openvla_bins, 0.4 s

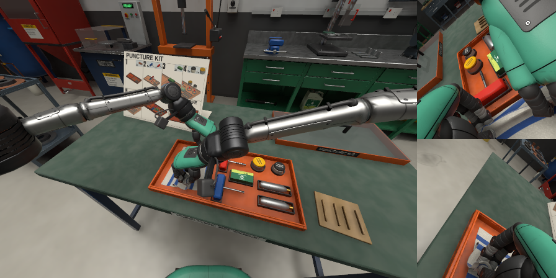R -58 124 415, -1 72 69, -94 -23 24, 0, tips 17 46 121, 23 59 126, 4 56 125, -12 53 122, -28 54 109. L -13 37 504, 1 72 69, -97 -15 17, 0, tips 15 -44 123, 20 -56 125, 4 -54 124, -13 -51 122, -28 -54 110. Base. Head 0 34. Camera 1266, 0 -72 -69

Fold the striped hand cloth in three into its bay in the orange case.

120 132 135 128 128 128 0 128 128 128 128 128 128 128 128 128 128 128 128 128 128 128 119 131 135 128 128 128 0 128 128 128 128 128 128 128 128 128 128 128 128 128 128 128 128 128 128 128 128
